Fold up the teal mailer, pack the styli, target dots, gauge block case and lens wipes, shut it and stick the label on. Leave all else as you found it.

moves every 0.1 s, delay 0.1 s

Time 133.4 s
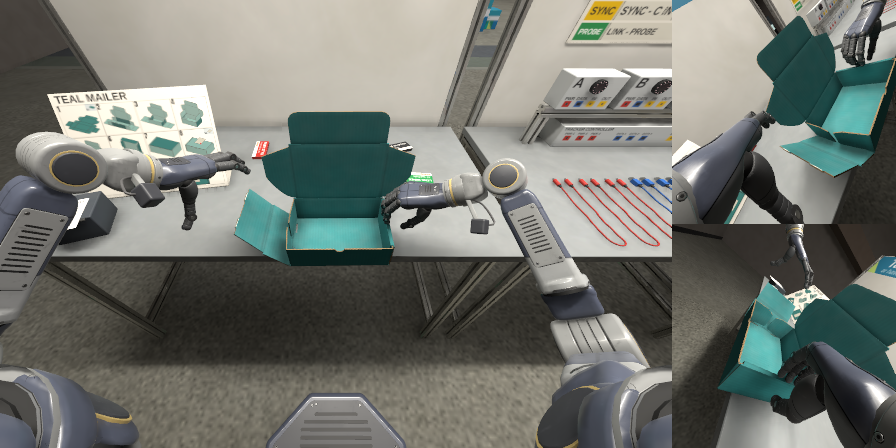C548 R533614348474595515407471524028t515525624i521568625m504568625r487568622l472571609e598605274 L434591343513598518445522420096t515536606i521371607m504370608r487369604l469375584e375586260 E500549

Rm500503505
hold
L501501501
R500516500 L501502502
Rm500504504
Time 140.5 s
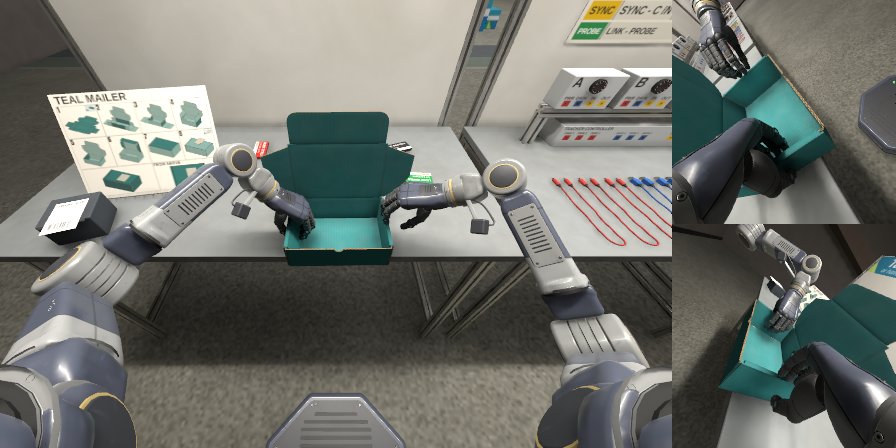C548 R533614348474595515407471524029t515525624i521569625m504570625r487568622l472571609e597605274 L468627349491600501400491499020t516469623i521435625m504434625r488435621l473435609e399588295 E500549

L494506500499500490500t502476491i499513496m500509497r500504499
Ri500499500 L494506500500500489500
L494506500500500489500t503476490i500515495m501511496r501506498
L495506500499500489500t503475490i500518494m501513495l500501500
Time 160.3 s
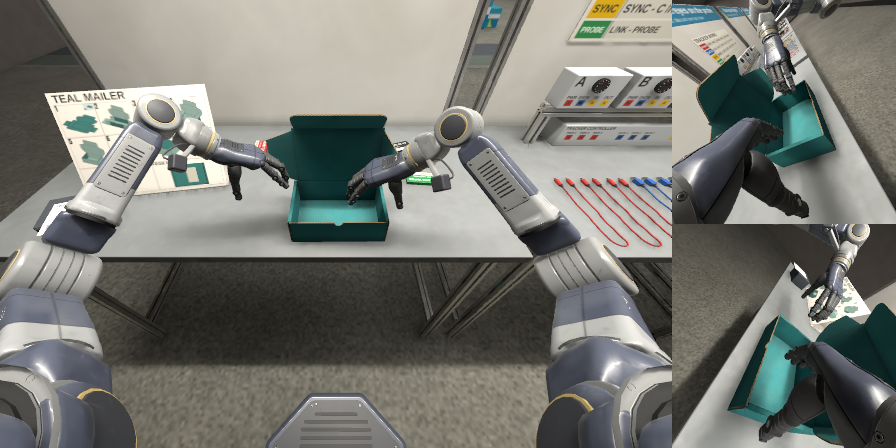C549 R517606355499599514401498511096t515488623i521607624m504606625r487607621l473601604e591586294 L447600362516599505405517475096t515512623i521394624m504394625r487393621l472397603e391581290 E500549

R473540509509498498500 L449492513502491493500
R485547511507499500500e490521496 L464496525501491495500
R494545511504500500500 L484501542500490498500
R499536509 L503506552500491501500
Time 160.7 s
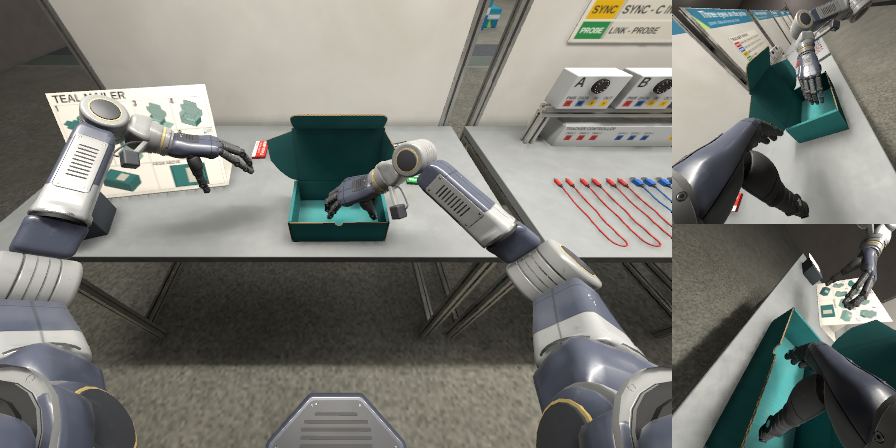C549 R506623360503597524400501508096t515488623i521607624m504606625r487607621l473601604e584591297 L427598371525596510411527463096t515512623i521394624m504394625r487393621l472397603e388580286 E500549

R501526505 L517511551500493501500
R502515501 L519509536501495501500
R501505499 L511504515
Ri500499501 L503500502501499501500
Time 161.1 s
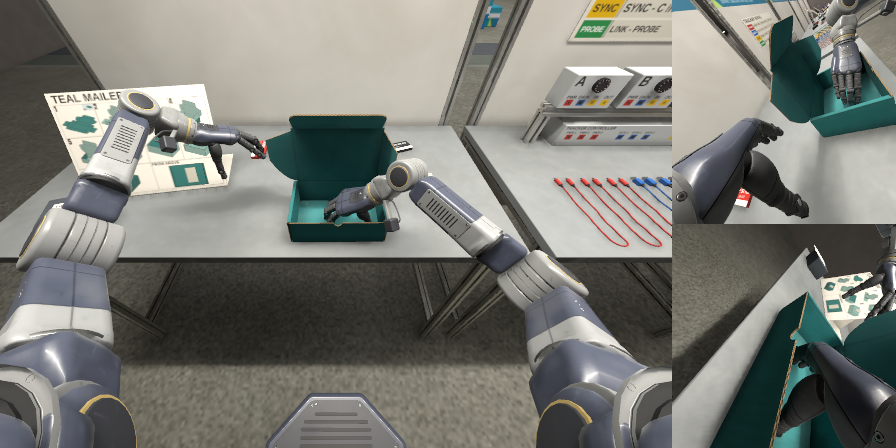C549 R505632362501597525400500508096t515488623i521607624m504607625r487607621l473601604e581596295 L432602390523597512415526455096t515512623i521394624m504394625r487393621l472397603e400574299 E500549

hold
Ri500498501 L501500500
hold
hold
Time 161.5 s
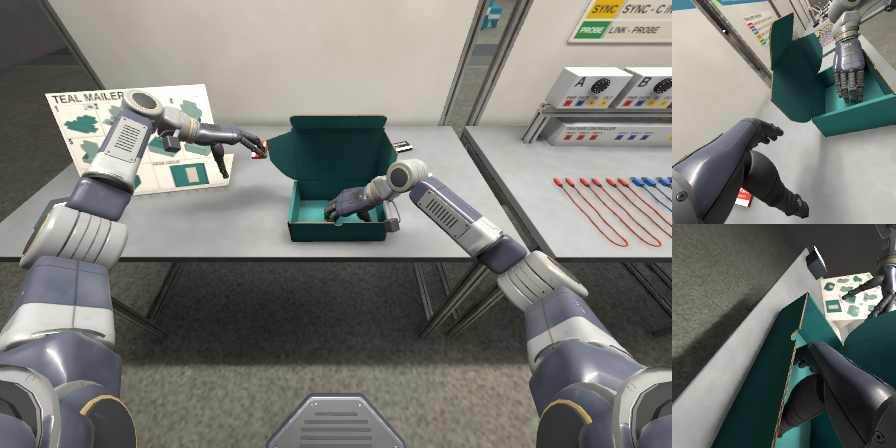C549 R505632362501597525400499508096t515488623i521606624m504606625r487607621l473601604e582597295 L432602390523597512415526454096t515512623i521394624m504394625r487393621l472397603e401574300 E500549

hold
Ri501499500
L501498498
hold
L500499498
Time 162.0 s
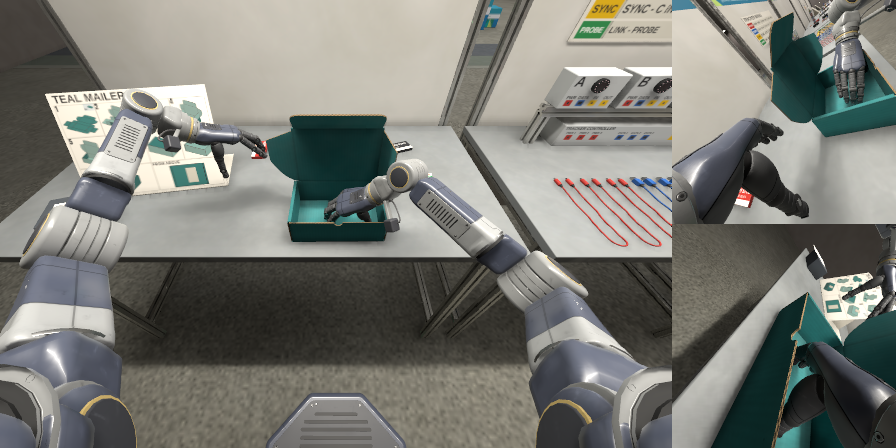C549 R505632362501597525400499508096t515488623i521606624m504606625r487607621l473601604e582597295 L432601390523597512415526454096t515512623i521394624m504394625r487393621l472397603e401573300 E500549

L500499498
Ri501498501
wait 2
Ri501497500
Ri501497501m501501501
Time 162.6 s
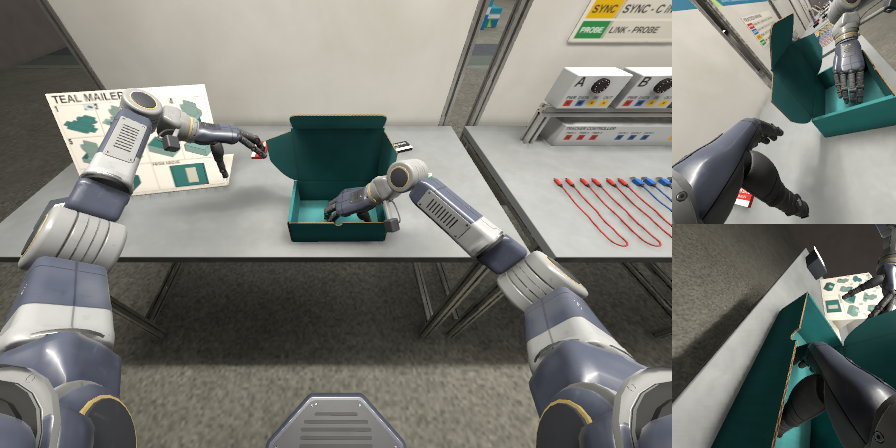C549 R505632362501597525400499508096t515488623i521606624m504606625r487607621l473601604e582597295 L432601390523597512415526454096t515512623i521394624m504394625r487393621l472397603e401574300 E500549

Ri501496501
Ri500494502
Ri500493502
Ri500492502
Ri500491502
Ri500490502m500501499
Ri500489503m500501499
